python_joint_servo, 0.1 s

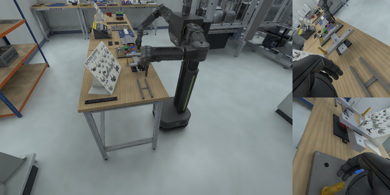R joints 35 98 -70 107 133 -38 -82, 345 -410 948, -1 0 -100, 51 86 0, 41, tips 12 13 104, 20 66 105, 5 66 105, -8 33 55, -18 32 50. L joints 91 73 -93 87 127 -80 -80, 468 355 1092, 0 0 -100, 1 100 0, 64, tips 12 -1 105, 17 -77 105, 4 -77 105, -11 -78 102, -23 -79 90. Torso joints 819. Base. Camera 663 1138 1595, -19 -71 -67, -97 24 2
right.servo_j([0.602, 1.709, -1.221, 1.862, 2.319, -0.664, -1.428])
right.gripper.move(0.041)
right.move_thumb(0.012, 0.013, 0.104)
right.move_index(0.020, 0.066, 0.105)
right.move_middle(0.005, 0.066, 0.105)
right.move_ring(-0.008, 0.033, 0.055)
right.move_little(-0.018, 0.032, 0.050)
left.servo_j([1.585, 1.267, -1.618, 1.512, 2.210, -1.399, -1.404])
left.gripper.move(0.064)
left.move_thumb(0.012, -0.001, 0.105)
left.move_index(0.017, -0.077, 0.105)
left.move_middle(0.004, -0.077, 0.105)
left.move_ring(-0.011, -0.078, 0.102)
left.move_little(-0.023, -0.079, 0.090)
torso.move(0.819)
base.move(0.000, 0.000, 0.000)

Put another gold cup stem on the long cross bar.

right.servo_j([0.596, 1.696, -1.229, 1.852, 2.319, -0.652, -1.439])
right.move_little(-0.018, 0.032, 0.049)
left.move_thumb(0.013, -0.001, 0.105)
left.move_index(0.017, -0.078, 0.105)
left.move_little(-0.023, -0.079, 0.091)
